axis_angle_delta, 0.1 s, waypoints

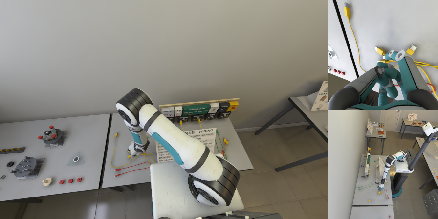R 387 365 868, 23 40 -89, -87 -33 -38, 25, tips 0 32 88, 19 -6 147, -2 -9 125, -12 16 147, 17 5 104. Base. Camera 15 179 1848, 59 -9 -80, -14 -99 0

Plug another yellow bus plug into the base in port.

position: 0.0 0.1 0.1; rotation: 0.12 0.98 -0.13 0.4; gripper: 3.0; thumb: 0.0 -0.3 1.2; index: 0.0 0.0 0.0; middle: -1.0 -0.7 -1.7; ring: 0.0 0.0 0.0; little: 0.3 0.2 -1.0
base: 0.0 0.0 0.0
